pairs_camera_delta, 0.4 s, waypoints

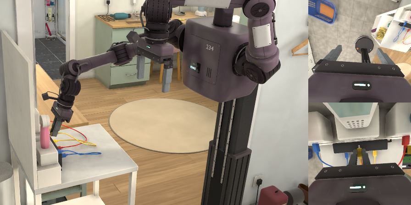R -419 125 1775, -37 90 21, -49 -38 78, 14. L -4 -62 1241, -7 91 40, -61 -36 71, 110. Base. Camera 968, 7 -91 -40

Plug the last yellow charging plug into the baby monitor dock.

R: position x=-3 y=+4 z=+0 rotation rx=+0.1 ry=+0.0 rz=+0.2 grip=-14 | L: position x=+1 y=-1 z=+1 rotation rx=+0.0 ry=+0.0 rz=+0.1 | base forward=+0 left=+0 turn_left=+0.0
